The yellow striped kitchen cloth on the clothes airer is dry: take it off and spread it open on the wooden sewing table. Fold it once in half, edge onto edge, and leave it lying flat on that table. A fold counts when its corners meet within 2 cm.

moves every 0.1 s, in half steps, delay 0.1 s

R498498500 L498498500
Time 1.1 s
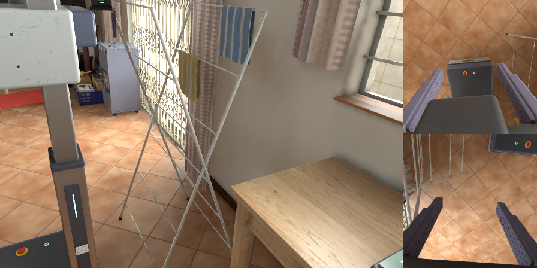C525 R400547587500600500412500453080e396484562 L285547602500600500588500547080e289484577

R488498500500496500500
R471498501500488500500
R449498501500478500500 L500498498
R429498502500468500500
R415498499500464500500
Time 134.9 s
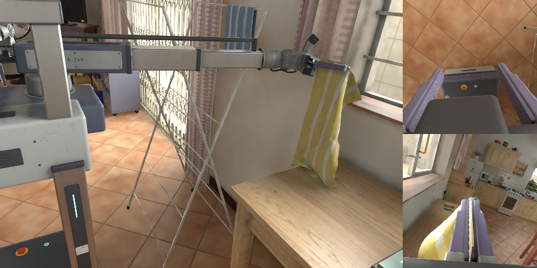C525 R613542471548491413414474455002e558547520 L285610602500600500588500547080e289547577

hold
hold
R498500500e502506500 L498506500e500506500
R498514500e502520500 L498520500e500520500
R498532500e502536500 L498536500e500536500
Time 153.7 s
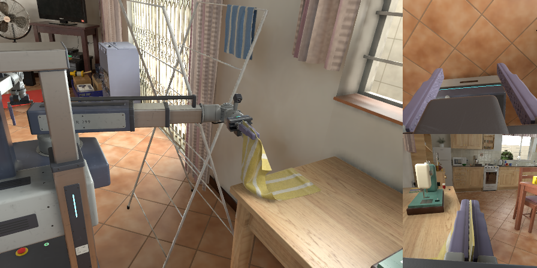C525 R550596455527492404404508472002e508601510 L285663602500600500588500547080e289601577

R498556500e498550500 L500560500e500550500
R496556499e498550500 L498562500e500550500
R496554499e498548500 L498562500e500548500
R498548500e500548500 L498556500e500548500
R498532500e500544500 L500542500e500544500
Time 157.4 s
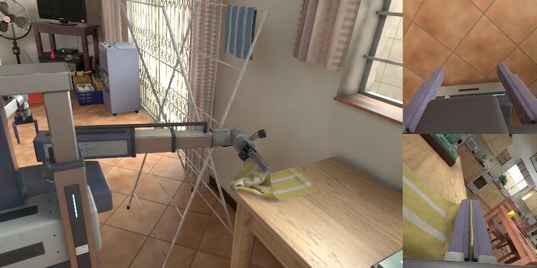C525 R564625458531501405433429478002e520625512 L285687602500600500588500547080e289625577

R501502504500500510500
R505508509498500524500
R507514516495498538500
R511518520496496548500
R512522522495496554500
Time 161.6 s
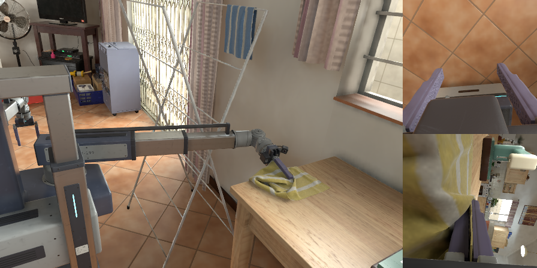C525 R587639466533516407503401484002e542628519 L285691602500600500588500547080e289628577

hold
hold
hold
R502488502496500497500
R503474505490500496500
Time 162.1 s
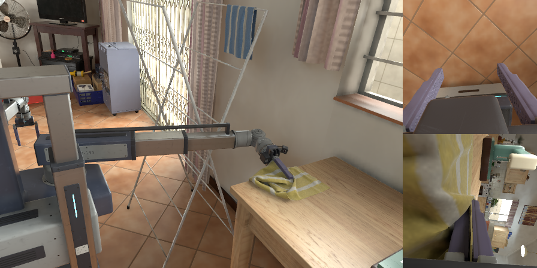C525 R588638466533516407502401484002e542628519 L285691602500600500588500547080e289628577

R510454514483500493500
R518446523479500492500
R531454534481502493500
R538470539489502496500
R543486542496502499500
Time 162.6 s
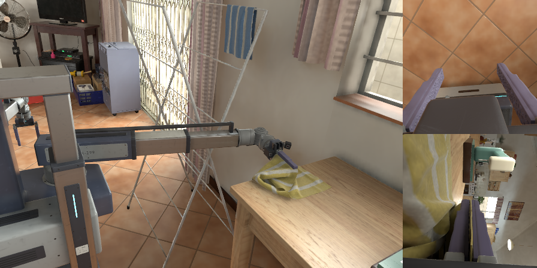C525 R593630473533502406497400497002e548628525 L285691602500600500588500547080e289628577

R542500540502500502500
R537518533510500504500
R528532525515500505500
R520538516519500505500
R510534510517500505500
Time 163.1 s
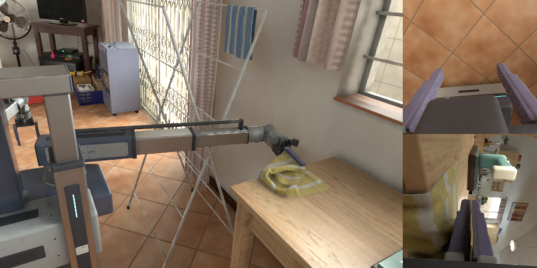C525 R602635480532510406500401489002e557628532 L285691602500600500588500547080e289628577

R503524505513500504500
R500514502508500503500
R500506500
R500502500502500500500
R500502500502500500500
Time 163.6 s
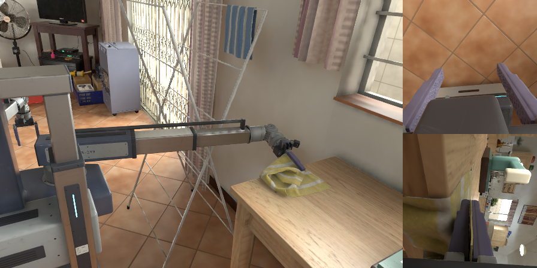C525 R603639481532516407502401484002e558628532 L285691602500600500588500547080e289628577

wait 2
R505502497
R512502492
R522502488502498500500
R529502485502496500500
R533502483502494500500
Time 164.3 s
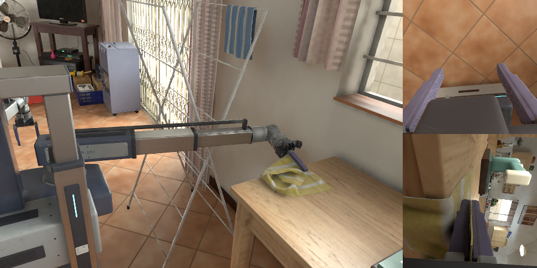C525 R606639479533516407503401484002e561628531 L285691602500600500588500547080e289628577

R533502483502494500500
R535502486502494500500
R537502486502494500500
R539502488502492500500
R536502492502492500500
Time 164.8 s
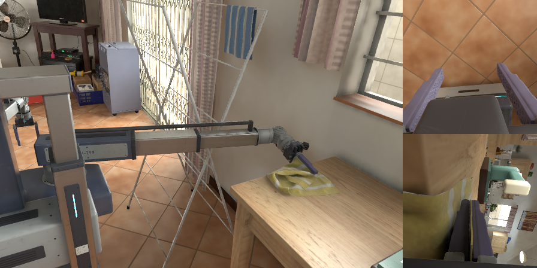C525 R615639476537516409504401484002e567628527 L285691602500600500588500547080e289628577

R531502495502492498500
R523502496
R515502497502496500500
hold
hold
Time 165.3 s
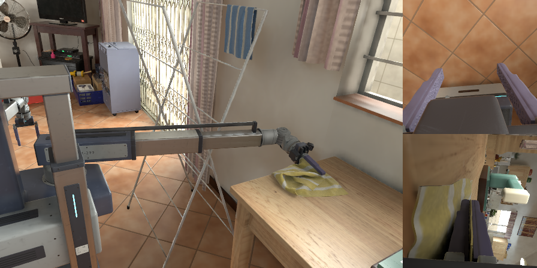C525 R619639475541516410504401484002e570628526 L285691602500600500588500547080e289628577

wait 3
R510502502502496500500
R519502505502490500500
R535502510502484500500
R542502515502480500500
R547502522502476500500
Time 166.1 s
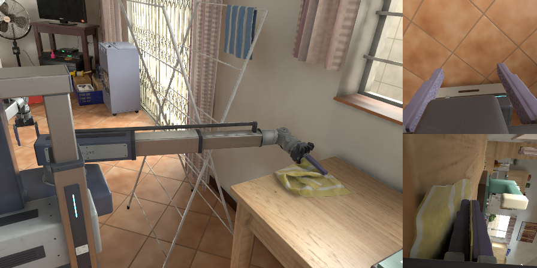C525 R624639477547516413505401484002e570628526 L285691602500600500588500547080e289628577

R546502526502474500500
R543502530502474500500
R543502532502474500500
R543502534502474498500
R541502534502476500500
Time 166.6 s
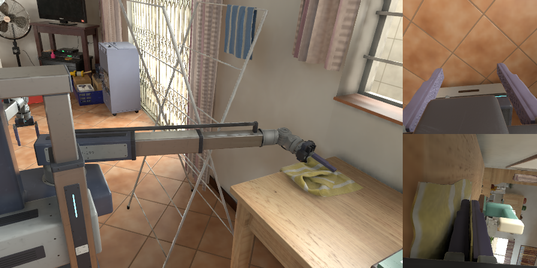C525 R634639484563516424508401486002e570628525 L285691602500600500588500547080e289628577

R532502528502480500500
R524502523502484500500
R514502513502490500500
R505502505502494500500
hold
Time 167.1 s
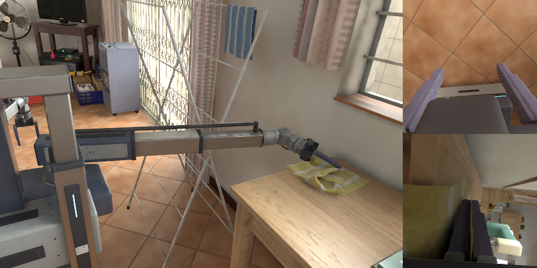C525 R640639489572516433510401487002e571628525 L285691602500600500588500547080e289628577

hold
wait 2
R499494504500500498500
R496486510497500495500
R488480520495500495500
R481480527495500495500
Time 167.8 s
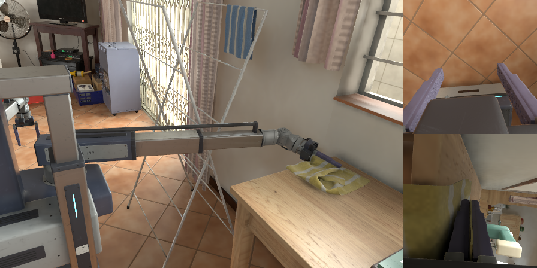C525 R640638490573514433508401488002e569628527 L285691602500600500588500547080e289628577

R481492529500500500500
R483506526504500503500
R489512516505500505500
R492510509505500505500
R495504503
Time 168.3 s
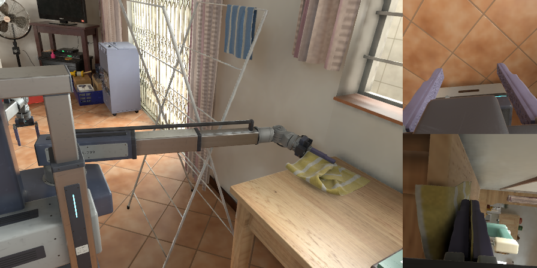C525 R637638496573515433509401487002e567628531 L285691602500600500588500547080e289628577

R498502502502500502500
hold
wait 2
R502502498
R507502497502498500500
R513500494502496500500
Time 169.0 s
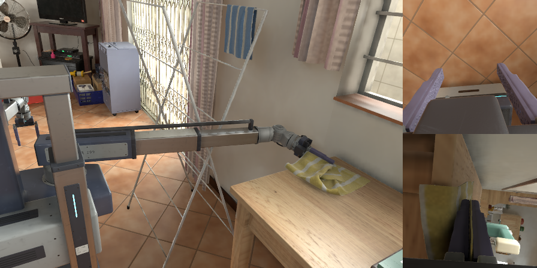C525 R637639496573516434510401487002e567628531 L285691602500600500588500547080e289628577

R518500491502494500500
R522502490502492500500
R522502490502492500500
R522502490502492502500
R520502491502494502500
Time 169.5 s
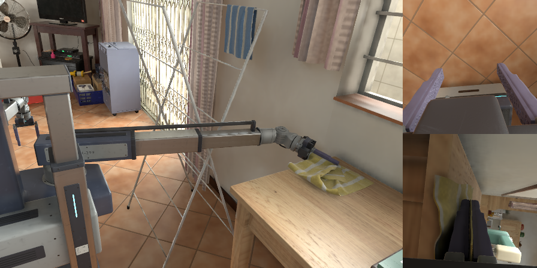C525 R641639494577516438510401487002e569628527 L285691602500600500588500547080e289628577

R518502491502494500500
R514500492
R509502495
hold
R502502498
